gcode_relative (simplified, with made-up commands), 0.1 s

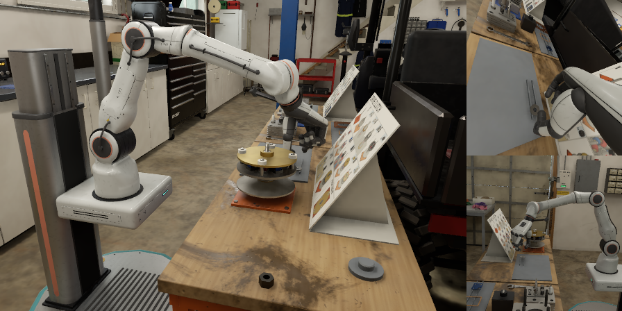R 665 110 57, 1 0 -100, 58 82 1, 24, tips 24 35 155, 24 98 156, 9 62 105, -14 57 94, -30 56 84. Base. Camera 718 -954 419, -23 91 -33, 97 25 1

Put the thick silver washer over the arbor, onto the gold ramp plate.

G91 G1 X0.1 Y0.3 Z-7.3
